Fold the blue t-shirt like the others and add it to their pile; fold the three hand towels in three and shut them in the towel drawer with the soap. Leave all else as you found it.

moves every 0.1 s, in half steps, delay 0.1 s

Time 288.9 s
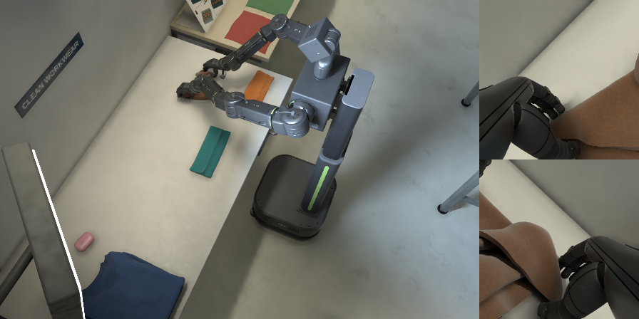C560 R468953641481598510414479546040t513512605i518564605m503565605r490565603l477566592e557876651 L440954605493600504592508462037t513486605i517436605m503436605r490436602l477436592e503881537

Rt500504500m500496501 L501500497500500500500t500496500i500504500
Rt500504500 Lt500492499r500505500l500504500
Ri500498500m501500500r500496500l500496500 Lt501484496i500507498m500504499r500505500l500505500
R500500500t501511498i500493499m500497499r500494500l500494500 Lt502479494i500510498m500506499r500505500l500505500
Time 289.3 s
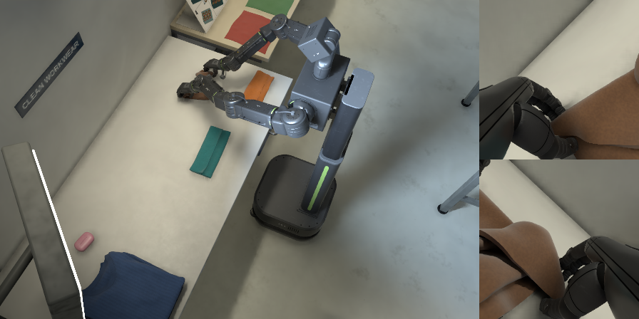C560 R468954641481598510414478546031t513517605i518560605m503560606r490560602l477562592e557876651 L440954605493600503592508462028t513481604i517441605m504440605r490440602l477439592e503881537

Rt502519495i499489497m500495498r500494500l500494500 Lt501486496r500504500l500504500
R500500500t501517495i499490497m500494498r500495500l500496500 L503498497t500497500i500503500r500504500l500503500
R501500497t500507498i500495499m500496499r500496500l500496500 L505500496t499503501m500502500r500504500l500504500
Rt499497501i500500501m500499500 Lt499504502i500500501r500504500
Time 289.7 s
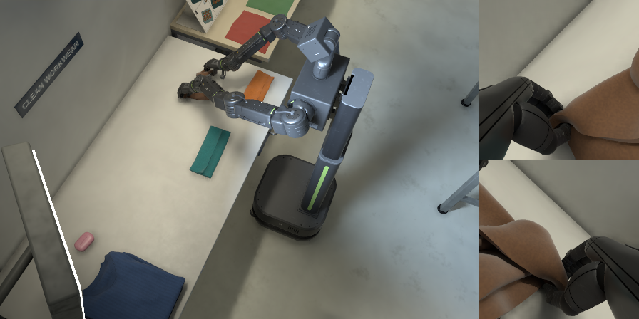C560 R468954642481598510414478546008t514533601i517550603m503556604r490554603l477556592e557876651 L440954606493600503592508462007t514466601i518448604m504446604r490446602l477445592e503881537

R501502497t499494502m500500501r500497500l500497500 L505502496t499505502m500501501l500503500
Rt499494502i500501501l500498500 Lt500505502i500499501
R501502497t500495502r500498500l500498500 L503502497r500502500l500502500
R500502500 Lm500501500
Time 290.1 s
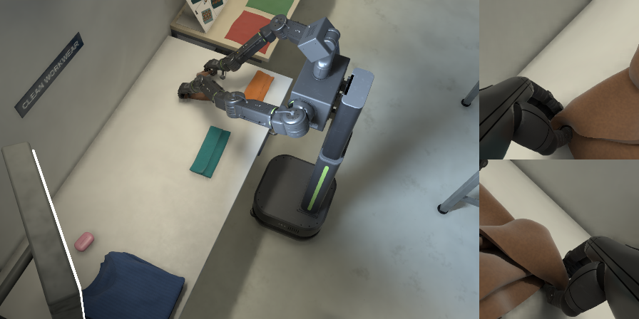C560 R468954641481598510414478546011t513529602i517550604m503555604r490550603l477552592e557877651 L440955606493600504592508462010t513470603i518447605m504447605r490450602l476448592e504881538

R500504500t500498501i500501501l500499500 Li500501500r500502500l500502500
Rt500498501r500499500 Lt500504501
R502502499l500499500
Rm500499501
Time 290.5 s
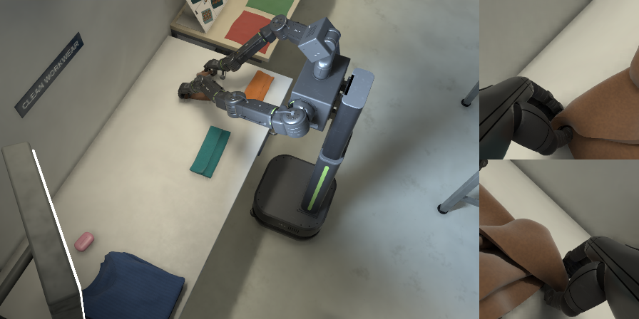C560 R468954641481598510414478546014t513527603i517551605m503555604r490549603l477551592e556877651 L440955606493600504592508462010t513470603i518447605m504448605r490452602l476450592e504882538

Rr500499500l500499500
hold
Rm500499500r500498500l500499500
Ri500499500
Li500499500
Rl500499500
Rm500499500
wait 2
Rt500503500i500497500m500499500 Lt500499501i500503500m500501500
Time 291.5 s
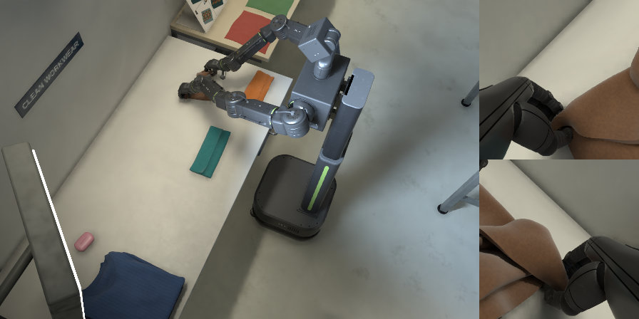C560 R468954641481598510414478546012t513527604i517550605m503553605r490546603l476548592e557877651 L440955606493600504592508462011t513471603i518447605m504448605r490452602l476451592e504882538

Rt500507499i500495499m500498499 Lt500492498i500506498m500503499
Rr499499500l500499500 Lt501485495i500510497m500505498
R499500498t500503499m500498499r499498500l500498500 L502502495t501488495r500501500l500501500
R501500497t500499500 Lt501494498i500505499m500503500
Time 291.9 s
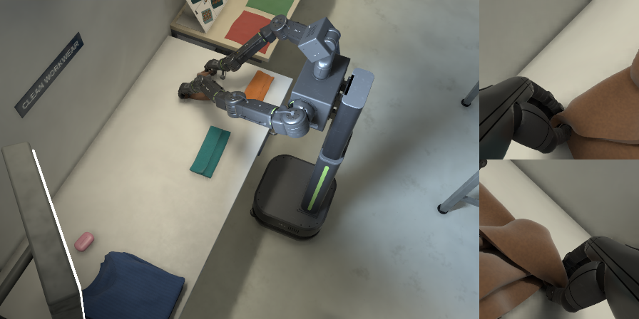C560 R468954642481598510414478546005t513532603i517548605m503551604r489546603l476548592e557877651 L440955606493600504592508462004t513466602i518450604m503450604r490452602l476451592e504882538

R501502497i500499500m500499501 Lt500497499i499504499m500502500
Rt500498501 Lt500499500i499503499m500501500r500501500l500501500
Lt500501501i500502500r500502500
Rr500499500l500499500 Lt500502501
Lt500503501i500501500
Ll501501500
hold
Rr500499500 Lt499503501
Rt500503499i500497499m500498499 Lt500498500i500503499
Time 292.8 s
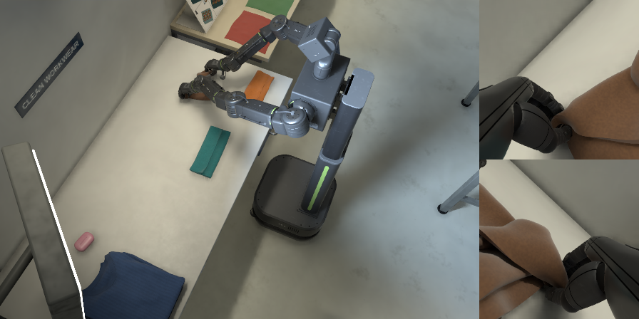C560 R468954642481598510414478546006t513530604i517548605m503550605r489543603l476545592e556877651 L440955606493600504592508462006t513468603i518449605m503450605r489455602l477453592e504882538

Rt501510497i500493498m500496499 Lt500492498i500507498m500503499
Rt502517493i500489496m500495497 Lt501485494i499511496m500505498
Rt502517493m500496498l500499500 Lt501485494
Ri499489496m500497499 Li499511496m500505498r500501500l500501500
hold
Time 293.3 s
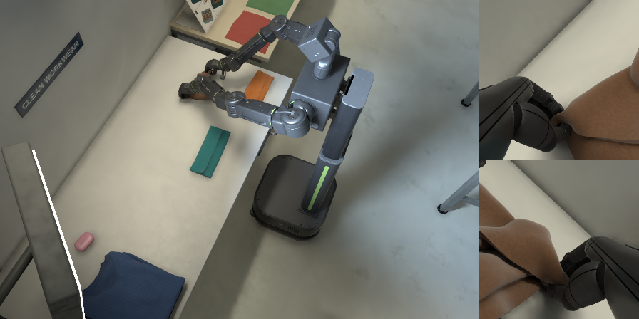C560 R468954642481598510414478546000t513535603i518547605m503545603r489543603l476545592e556877651 L440955606493600504592508462003t513466603i517450605m503451604r489455602l477453592e504882538

Rr500499500l501499500 Lt502485494
Rt502515494i499488496m500498500l501499500 Lm501505498
Rr500498500 Lr500501500
R502500499i499487495l500499500 Li500512496
Rt502516493m500498499l500498500
Ri498486495r501499500 Ll500501500
hold
Lm500506498r500501499
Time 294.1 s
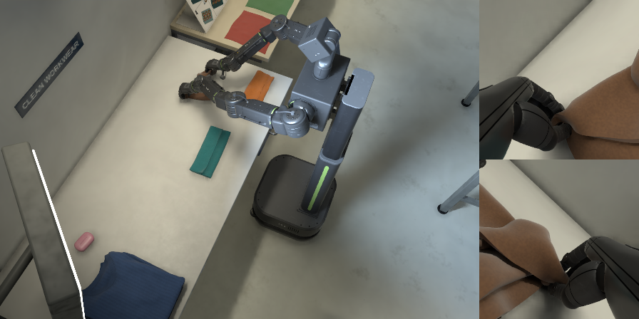C560 R468954642481598510414478546000t513537603i519547606m503542603r489541603l477542592e557877651 L440955606493600504592508462002t514466603i518450605m504452605r489456603l477455592e504882538

Rr500499499
Rl500499500
Lt501484493r500501500
R499500498 L504500494i499512496
R498494496 L507492491
R500482496500498500500 L511480485
R501468493500496500500 L517462478501500502500i499513495l500501500e453478439
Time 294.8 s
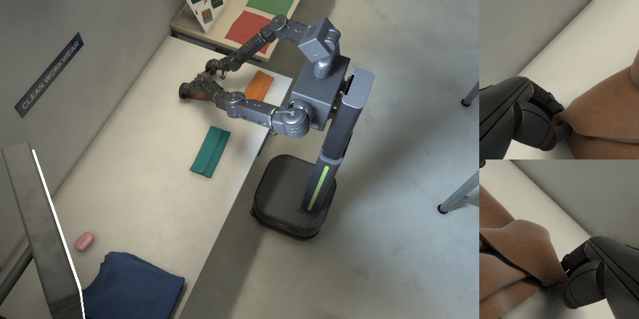C560 R468954642481598510414478546000t512536603i519547606m503542603r490539602l477541592e557877651 L440954605493600504592508462002t514466603i518450606m504452605r489457602l477455592e503881537

R501448493500494500500 L521440472500500506500
R501430491500492500500 L527422467
R500418489500492500500 L529412464503500507500
R501414487501492502500e506448519 L527410465503500507500
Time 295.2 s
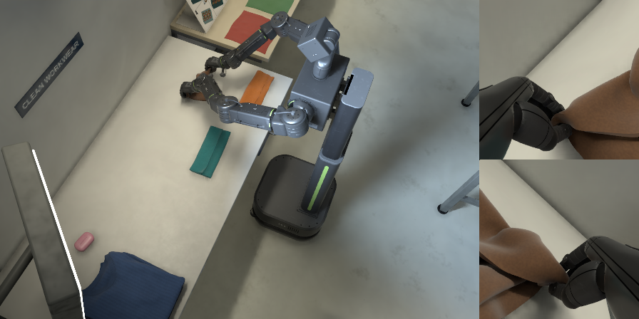C560 R467948641480598510413478543000t512537602i519547606m503542603r490539602l477541592e558873653 L442947602490599504592510462002t514466603i518450606m504452605r489457602l477456592e495876526

R503414486501494502500 L526412463504500509500
R504414483502494504500 L524414464504500509500
R505414481502496504500 L523416462504500509500e478454442
R506414478502496504500 L521414463504500509500e482448445
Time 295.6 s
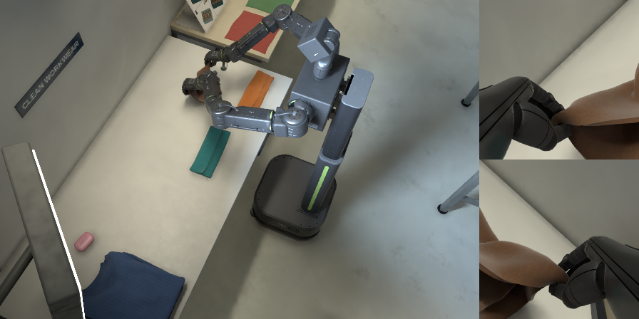C560 R467934639479597510411477540000t512537602i519547606m503542603r490539602l477541592e560865657 L446934597485599506591516462002t514466603i518450606m504452605r489457602l477456592e489869515

R503412477502496504500m501498500 L521414461504500509500
R504412479502496504500 L519414462504500509500
R504412479502496506500i498485494 L517412463504500509500e490446454
R505412476502498506500e502458504 L514412466504500509500e493444462
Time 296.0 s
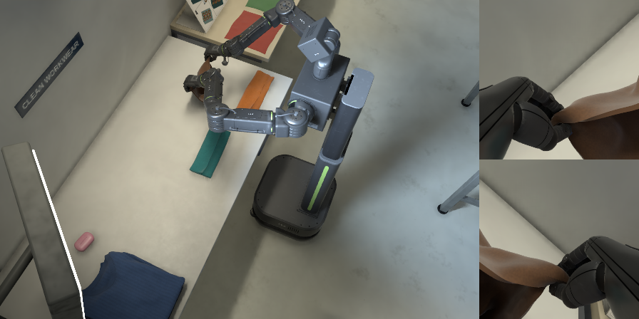C560 R468921636476597510411474538000t512538602i519547606m504542604r490539602l477541592e561859659 L449921591480598508590522463002t514466603i518450606m504452605r489457602l477456592e486861506

R506410474503498507500t503515493 L511412465504500509500e494446459
R503408471503498507500 L510410466504500509500e500452457
R504410468503500507500 L507410465504500509500e500454459
R503414464503500507500r500499500 L505410465504500509500
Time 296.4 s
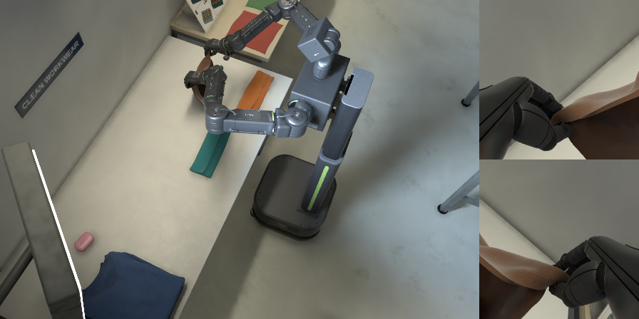C560 R468907632473596511412471536000t513538602i522545606m504542604r490539602l477541592e563852660 L451907586475596510589527464002t514465603i518450606m504452605r489457602l477456592e485853498

R504414462504500509500 L503410466505500511500
R505414461504500509500 L501410467505500511500
R507416465504500509500 L500414468505500511500
R507422469503500507500e494464492 L500420470502500510500e507466465
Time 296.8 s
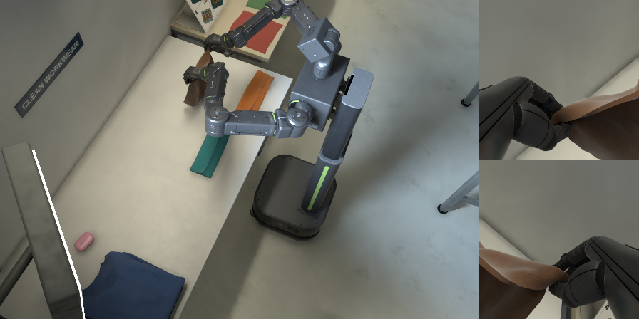C560 R468893627468594513413466536000t513539602i522545606m504542604r490538602l477541592e562847659 L451893581469594513587533464001t514465603i518450606m504452605r489457602l477456592e486846491

R505434474502500506500 L502434473501500508500e507468475
R505452481 L502450478
R504470488503500503500 L502470484502500504500
L501484491
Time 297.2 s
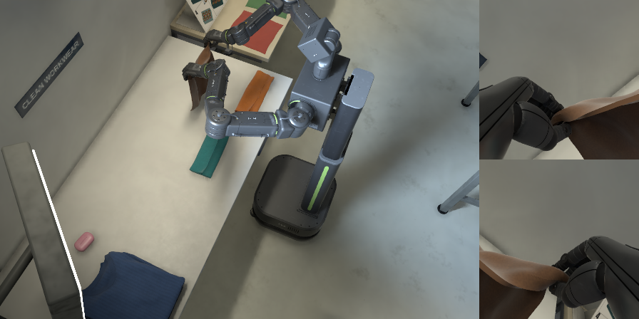C560 R469882622465593514414462535000t513539602i522545606m504542604r490538602l477541592e562841658 L451882577465593514586538465001t514465603i518450606m504452605r489457602l477456592e487841486

hold
R501496497500500500500
hold
hold
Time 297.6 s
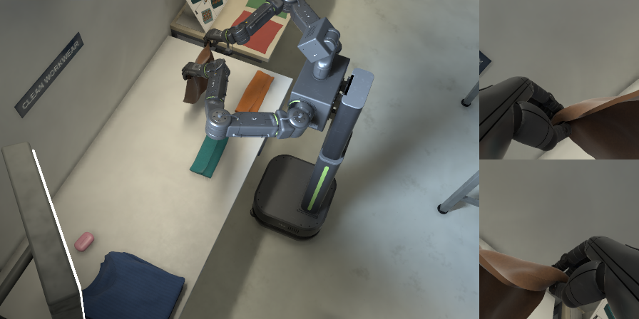C560 R469880622464592515415461535000t513539602i522545606m504542604r490538602l477541592e561841658 L450880576464592514585539465001t514465603i518450606m504452605r489457602l477456592e487841485

hold
hold
L502498499
L501498502
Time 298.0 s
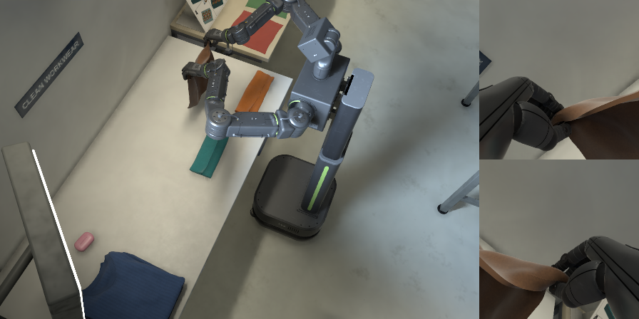C560 R469880622465592515415462535000t513539602i522545606m504542604r490538602l477541592e561840658 L450880576464592514585539465001t514465603i518450606m504452605r489457602l477456592e487841485

hold
hold
L502500499
hold
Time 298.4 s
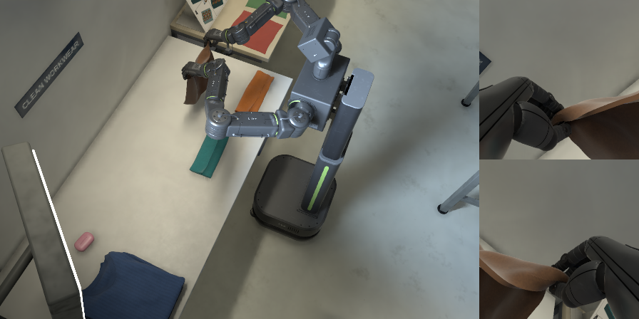C560 R469880622465592515415462535000t513539602i522545606m504542604r490538602l477541592e561840658 L450880576464592514585539465001t514465603i518450606m504452605r489457602l477456592e487841485

hold
hold
hold
hold
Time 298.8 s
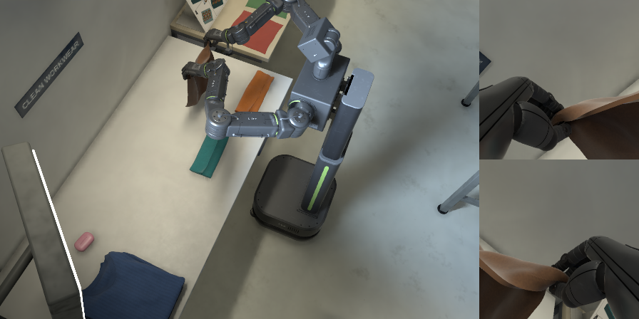C560 R469880622465592515415462535000t513539602i522545606m504542604r490538602l477541592e561840658 L450880576464592514585539465001t514465603i518450606m504452605r489457602l477456592e487841485

hold
hold
hold
hold
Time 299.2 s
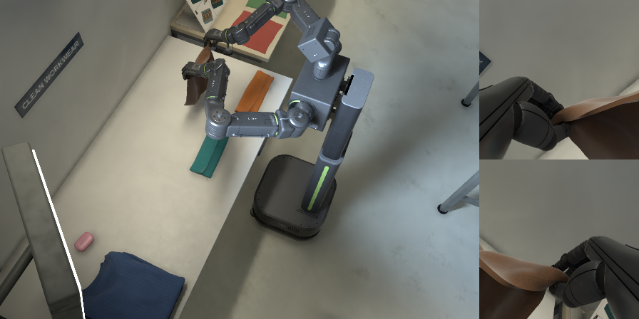C560 R469880622465592515415462535000t513539602i522545606m504542604r490538602l477541592e561840658 L450880576464592514585539465001t514465603i518450606m504452605r489457602l477456592e487841485

hold
hold
B500502500
B499506500
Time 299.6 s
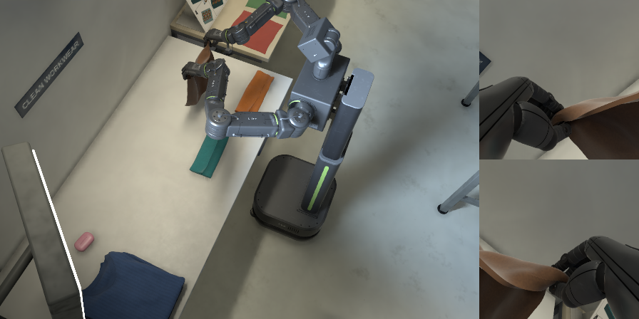C560 R469880622465592515415462535000t513539602i522545606m504542604r490538602l477541592e561840658 L450880576464592514585539465001t514465603i518450606m504452605r489457602l477456592e487841485

B499513500
B498521500
B498528500
B497534500
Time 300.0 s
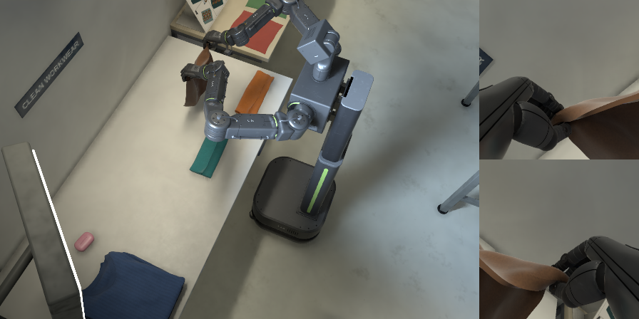C560 R467881618465592515415462535000t513539602i522545606m504542604r490538602l477541592e560840653 L449880572464592514585539465001t514465603i518450606m504452605r489457602l477456592e486841480

B496541500
B496547501
B496551501
B495556500
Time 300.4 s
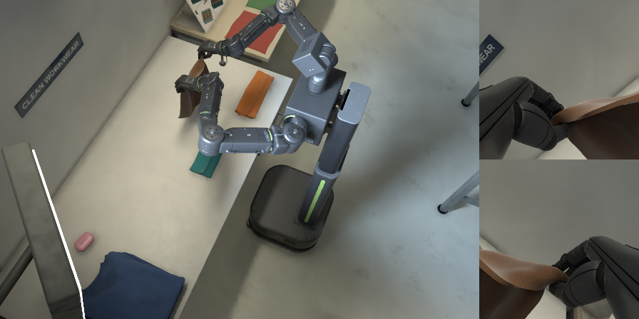C560 R462880601465592515415462535000t513539602i522545606m504542604r490538602l477541592e554840636 L444880555464592514585539465001t514465603i518450606m504452605r489457602l477456592e481841464

R501498497 B494560500
B494564501
B494567501
B494569500
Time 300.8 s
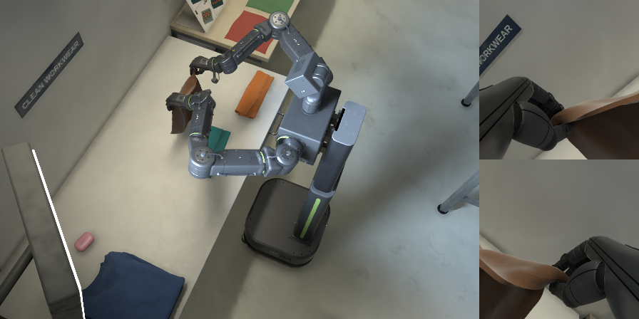C560 R454880576465592515414462535000t513539602i522545606m504542604r490538602l477541592e547840612 L436880530464592514585539465001t514465603i518450606m504452605r489457602l477456592e473841439

B494569500
B494570501
B494570501
B494569501
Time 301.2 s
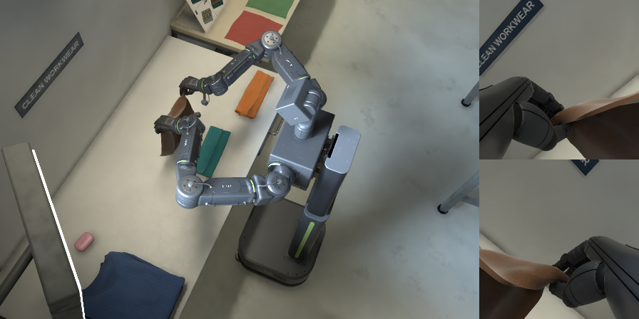C560 R445880547465592515414462535000t513539602i522545606m504542604r490538602l477541592e537840583 L427880501464592514585539465001t514465603i518450606m504452605r489457602l477456592e464841411

B494567500
B494565500
B494562500
B495558501
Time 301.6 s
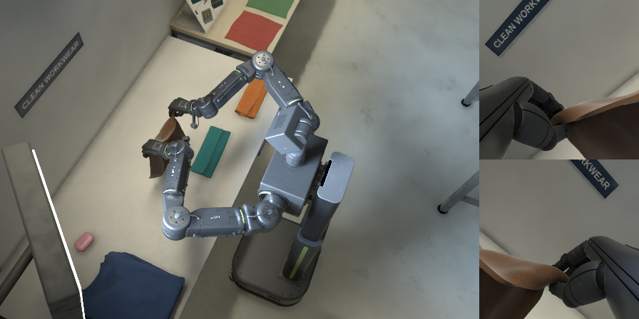C560 R436880518465592515414462535000t513539602i522545606m504542604r490538602l477541592e529840555 L418880473464592514585539465001t514465603i518450606m504452605r489457602l477456592e456841383

B495553501
B496548501
B496542500
B497536500
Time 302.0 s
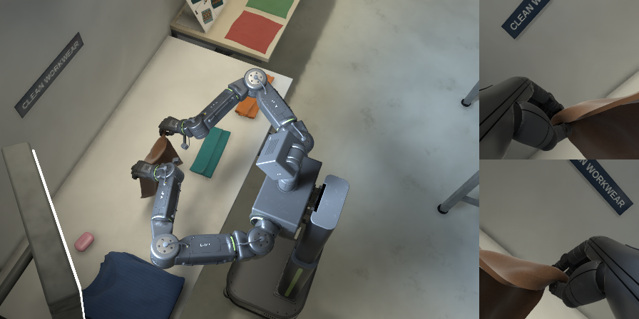C560 R429880496465592515414462534000t513539602i522545606m504542604r490538602l477541592e521840533 L411880450464592514586539466001t514465603i518450606m504452605r489457602l477456592e449841360

B497530500
B498524500
B499516500
B499509500
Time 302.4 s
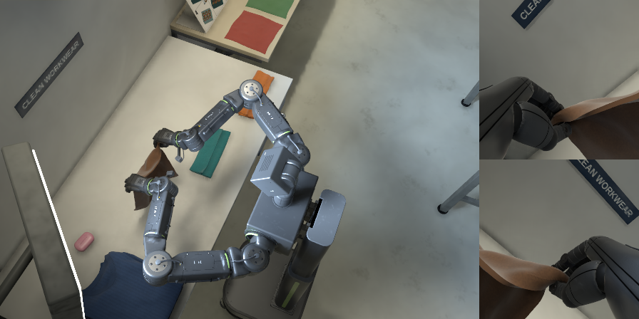C560 R425880483465592515414462534000t513539602i522545606m504542604r490538602l477541592e518840520 L407880437464592514586539466001t514465603i518450606m504452605r489457602l477456592e445841347

L504498505
hold
hold
hold
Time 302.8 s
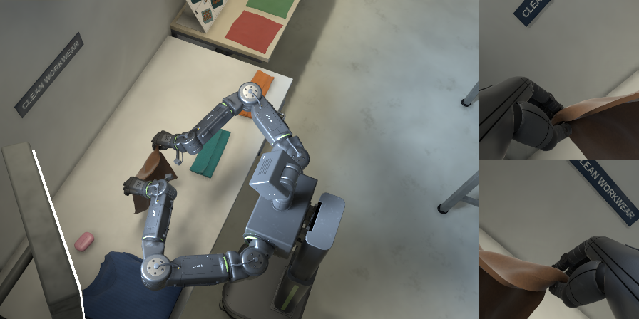C560 R425880481465592515414462534000t513539602i522545606m504542604r490538602l477541592e517840518 L406880435464592514586539465001t514465603i518450606m504452605r489457602l477456592e444841345

hold
hold
hold
hold
